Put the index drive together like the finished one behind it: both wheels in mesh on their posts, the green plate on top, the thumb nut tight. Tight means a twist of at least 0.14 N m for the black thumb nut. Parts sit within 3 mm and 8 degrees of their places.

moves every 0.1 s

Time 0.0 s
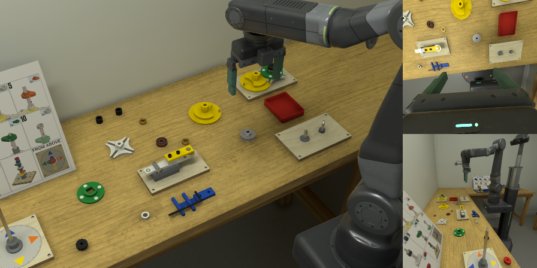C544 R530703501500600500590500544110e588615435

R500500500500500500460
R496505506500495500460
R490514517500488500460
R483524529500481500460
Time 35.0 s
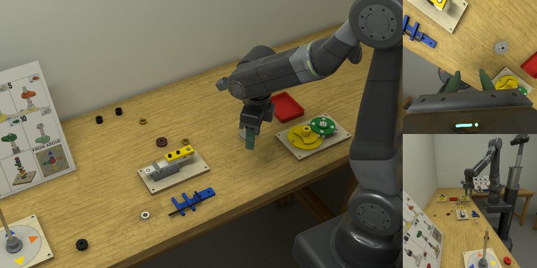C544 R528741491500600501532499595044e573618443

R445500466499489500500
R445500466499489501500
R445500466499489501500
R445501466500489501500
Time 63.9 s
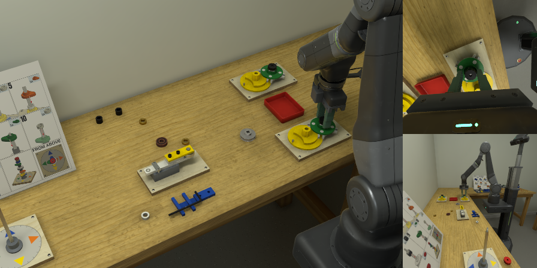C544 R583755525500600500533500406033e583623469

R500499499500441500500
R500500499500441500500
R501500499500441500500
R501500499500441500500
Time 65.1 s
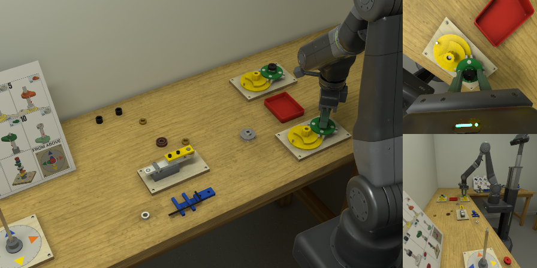C544 R583755525500600500511500599033e583623469

R500499499500441500500
R500499499500441500500
R500500499500441500500
R500500499500441500500
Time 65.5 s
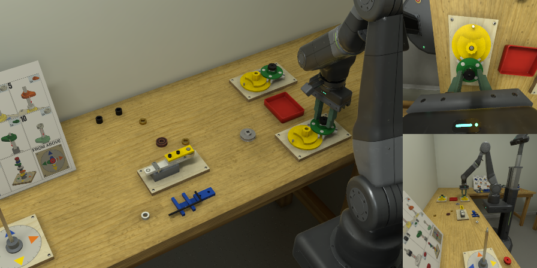C544 R583755525500600500429500570033e583623469

R500499500500441500500
R500499500500441500500
R500500499500445501500
R500500499500466501500
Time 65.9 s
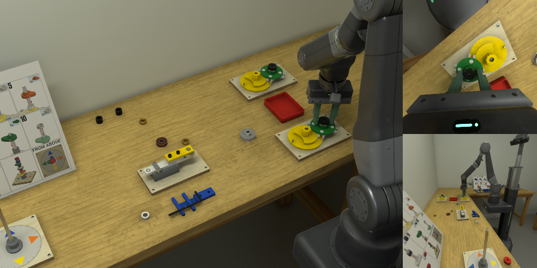C544 R583755525500600500400500495033e583623469

R500499499501488500500
hold
hold
R501500500500501500466
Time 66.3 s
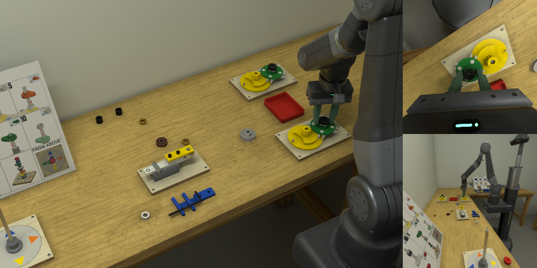C544 R583755525500600500400500491033e583622468

hold
hold
hold
hold
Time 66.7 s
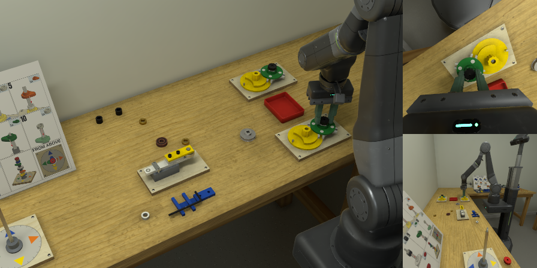C544 R583755525500600500400500491026e583623468

hold
R499500499500504500500
R499500499500525500500
R499500499500547500500
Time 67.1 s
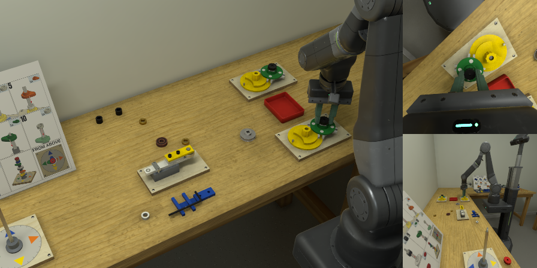C544 R583755525500600500401500517026e583623468

R499500499500557500500
R499500499500559500500
R499500499500560500500
R498500499500560501500
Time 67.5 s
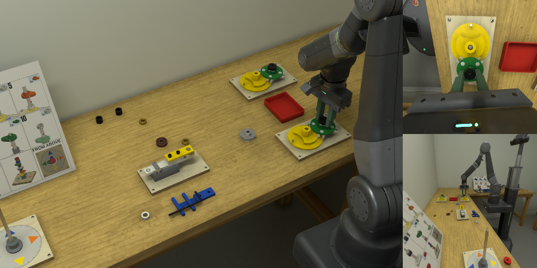C544 R584755525501600500451500587026e583623468

R498500500500560501500
R498500500500559500500
R498500500500559500500
R498500501500560501500
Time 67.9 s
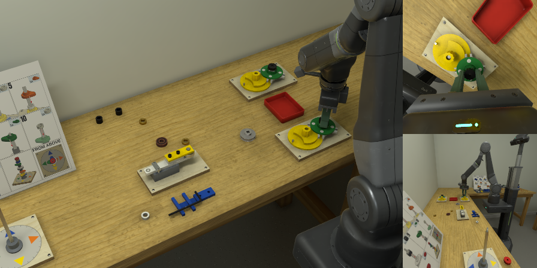C544 R584755524501600500538500593026e583623469

R498500501500560501500
R498500501500560501500
R498500502501560501500
R498500502501559500500
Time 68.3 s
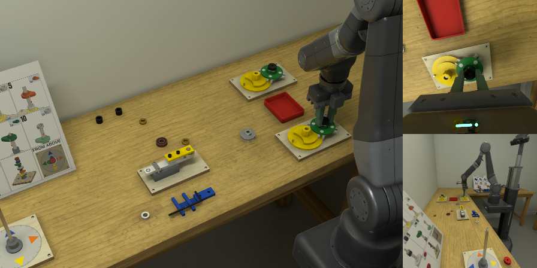C544 R583755524501600500596499528026e583623469

R498500502501559501500
R499500502501560501500
R499500502501560500500
R499500502501560500500
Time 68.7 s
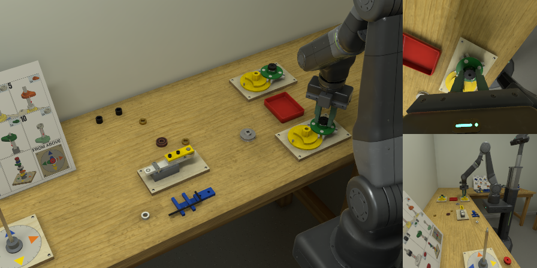C544 R583755524501600499581499442026e582623469

R500500502501559500500
R500500502501559500500
R500500502501560500500
R500500501501560500500
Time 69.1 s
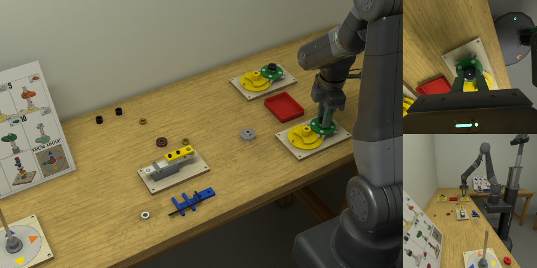C544 R583755524500600499505499400026e583623469

R501500501501560499500
R501500501501559499500
R501500500501559499500
R501500500501555499500
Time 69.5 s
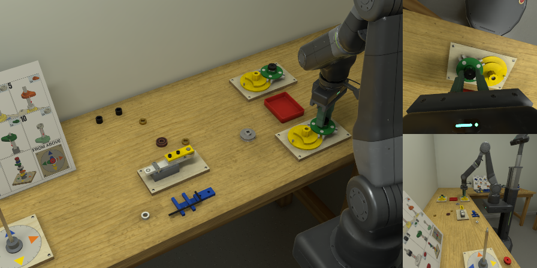C544 R583755525499600500425499433026e583623469

R500500500501534499500
R500500500500512499500
hold
hold
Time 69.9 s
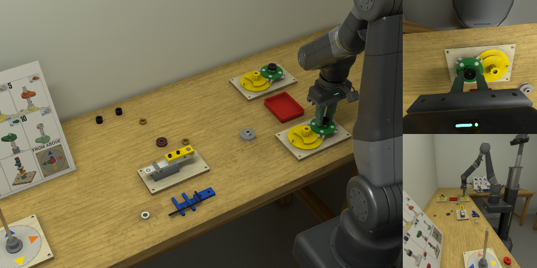C544 R583755525500600499413499450026e583623469

R500500499501500500510
R500500499501500500508
hold
hold
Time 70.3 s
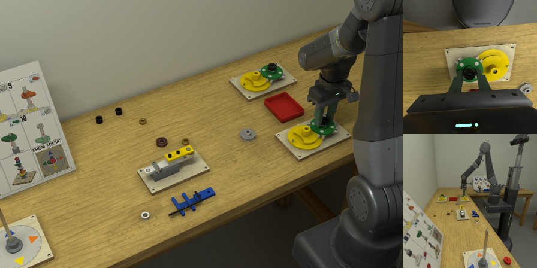C544 R583755525499600500413500450036e583623469

hold
hold
R500500500500496500500
R500500500500478500500
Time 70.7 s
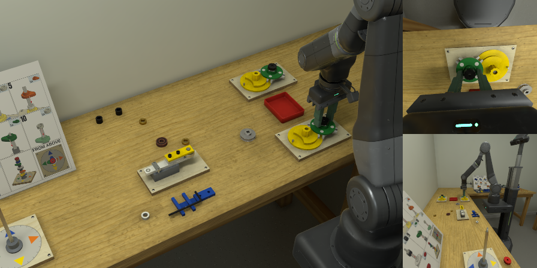C544 R583755525500600500417500444034e583623469

R500499499500459500500
R500499499500450500500
R500499499500449500500
R500500500500449500500
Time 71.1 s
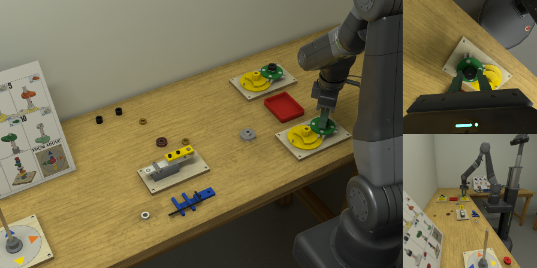C544 R583755525500600500477500403034e583623469

R500500500500449500500
R500500499500449500500
R500499499500449500500
R501499499500449500500
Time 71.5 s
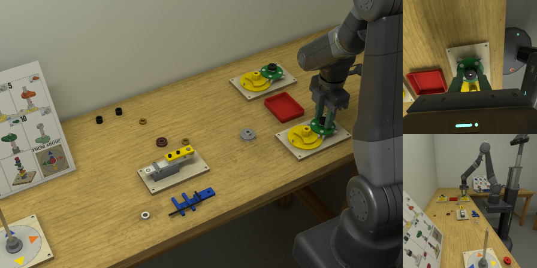C544 R583755525500600500552500415034e583623469

R500499499500452500500
R500500499500470500500
hold
R500500500500499500500
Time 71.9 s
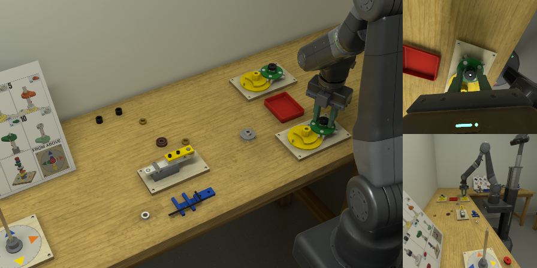C544 R583755525500600500579500439034e583623469

hold
R500499499500500500466
hold
hold
hold
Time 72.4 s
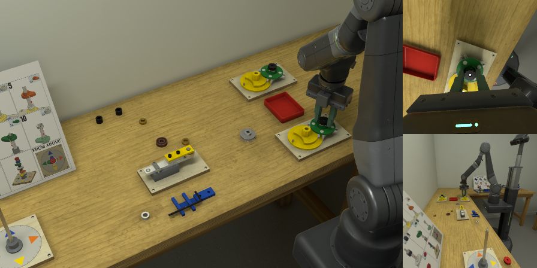C544 R583755524500600500579500439026e583623469

hold
hold
R499500501501503500500
R499500501501519500500
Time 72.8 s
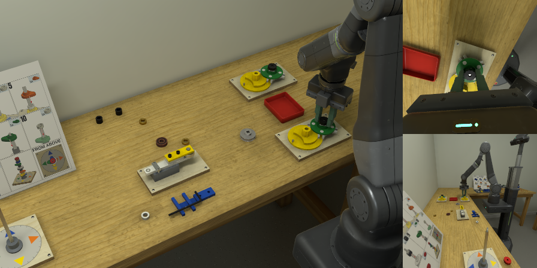C544 R583755524501600500576499435025e583623469

R499500501501536501500
R499500501501544501500
R499500501501546500500
R499500501501546500500
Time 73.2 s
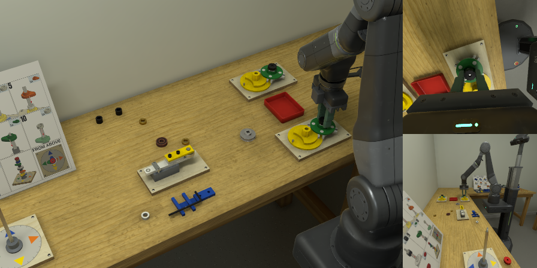C544 R583755524501600499521499402025e583623469

R499500501501546500500
R499500501501546500500
R499500501501546500500
R499500501501544500500
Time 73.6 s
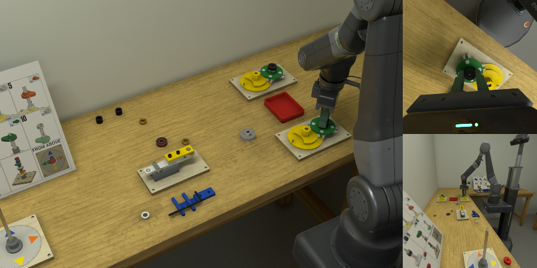C544 R583755524500600499454499411025e583623469

R499500501501542500500
R499500501501537500500
R499500501501529500500
R499500501501517500500
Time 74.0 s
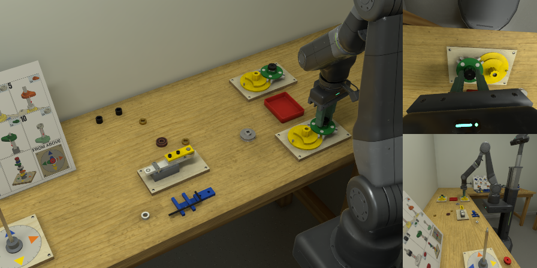C544 R583755525500600500419500442026e583623469

R500500500
R500500500500503500500
hold
hold
R500500499500501500534
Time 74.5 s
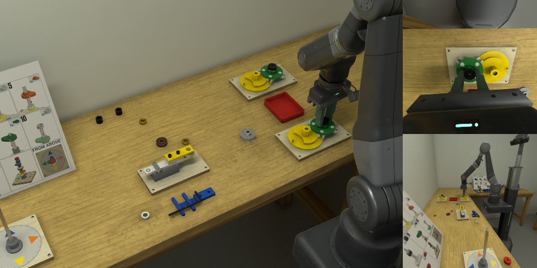C544 R583755525500600500417500444026e583623469

hold
hold
hold
hold
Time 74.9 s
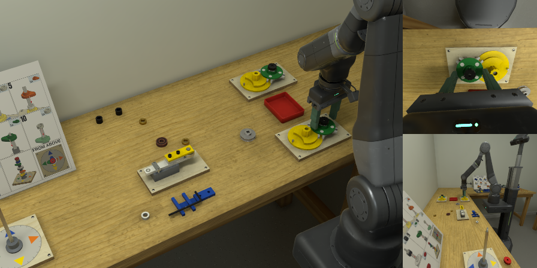C544 R583755525500600500417500445060e583623469

hold
R500497500
R500485500
R500470499
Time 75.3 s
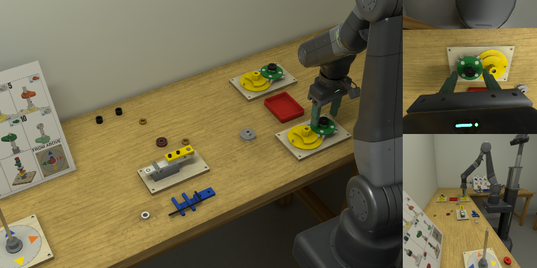C544 R583751525500600500417500445060e583622467

R500457498
R501452496
R501459490
R502471485
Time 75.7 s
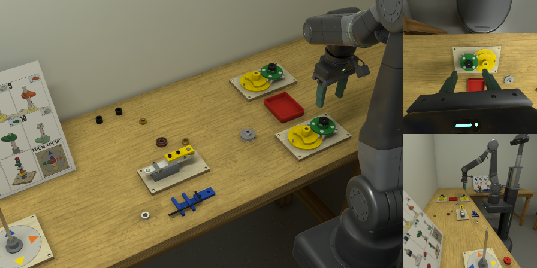C544 R583733522500600500417500445060e588617451

R502485484
R502495486
R501500491
hold
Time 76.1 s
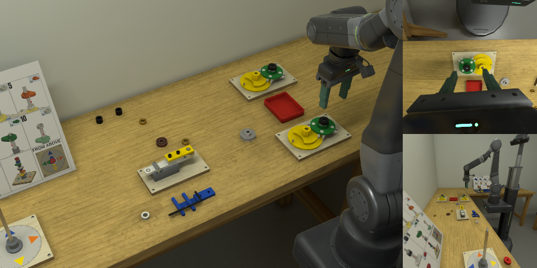C544 R584730517500600500417500445060e590616444

hold
hold
hold
hold
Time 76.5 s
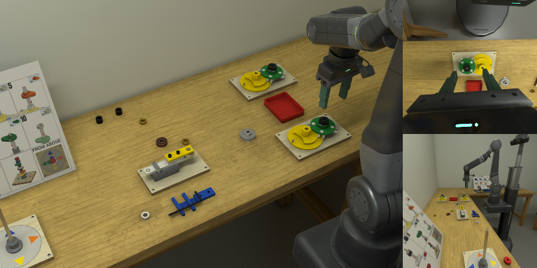C544 R584730517500600500417500445060e590616444

hold
hold
hold
hold
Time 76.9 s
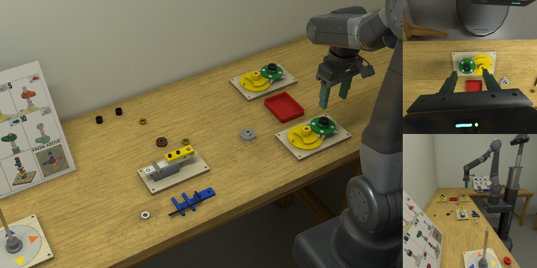C544 R584730517500600500417500445060e590616444

done
